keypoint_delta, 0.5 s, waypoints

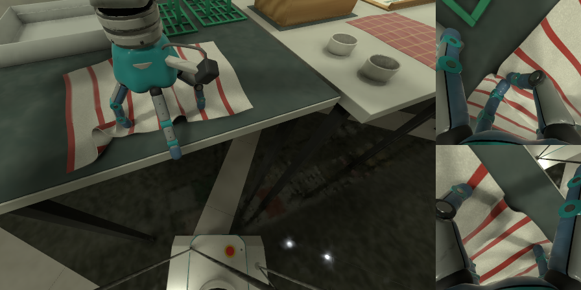R -92 216 213, -1 100 3, -94 0 -34, 115, tips 0 -63 122, 92 0 112, 0 65 122, -92 0 112. L -171 175 415, -1 100 3, 94 0 34, 0, tips 0 6 120, 77 0 121, 0 -6 120, -76 0 122. Base. Head 0 56. Camera 226, 0 83 56, 100 0 0

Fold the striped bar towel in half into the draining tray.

R501504500484501495513500505t500499501i504500496m500494502r496500496 L499500500504500504496500501t500480484i500500500m500530474r499500500 B500500500
